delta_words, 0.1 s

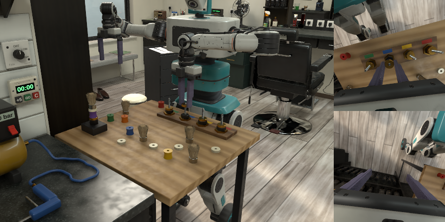R -295 362 1635, 0 100 0, 80 0 -61, 128. L 79 456 1231, 0 100 0, 68 0 -73, 33. Base. Camera 542, 0 37 93, 100 0 0

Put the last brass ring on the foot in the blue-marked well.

L down 11 tipaway 0 close 10
